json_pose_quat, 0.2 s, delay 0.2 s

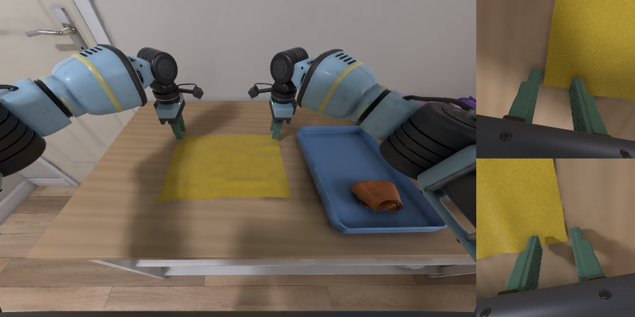R 677 -127 789, 1 0 -100, 100 0 1, 32. L 672 198 791, 1 0 -100, -100 0 -1, 32. Base. Head 0 49. Camera 241 0 1141, 66 0 -75, 0 -100 0
{"right": {"position": [0.677, -0.127, 0.789], "rotation": [0.003, 0.708, 0.706, 0.003], "gripper": 0.032}, "left": {"position": [0.672, 0.198, 0.791], "rotation": [0.004, -0.706, 0.708, -0.003], "gripper": 0.032}, "base": [0.000, 0.000, 0.000], "head": [0.000, 0.848]}

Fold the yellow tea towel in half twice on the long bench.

{"right": {"position": [0.670, -0.127, 0.791], "rotation": [0.002, 0.708, 0.706, 0.002]}, "left": {"position": [0.665, 0.198, 0.793]}, "head": [-0.001, 0.848]}
